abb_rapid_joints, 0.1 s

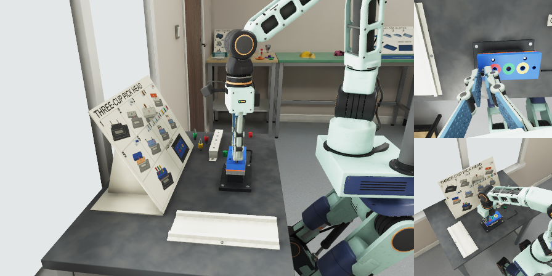R joints 112 -8 132 118 8 56 -173, 378 158 960, 1 1 -100, 16 -99 -1, 9. Torso joints 280. Camera 389 923 1314, 9 -92 -38, -100 -8 -2
MoveAbsJ [111.8,-8.4,132.3,118.4,8.3,55.6,-172.8], vmax, fine, tool0;
g_MoveTo 8.7;
Set_torso [279.7];

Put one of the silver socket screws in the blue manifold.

MoveAbsJ [116.7,-8.8,137.4,119.2,8.2,54.0,-171.6], vmax, fine, tool0;
g_MoveTo 0.0;
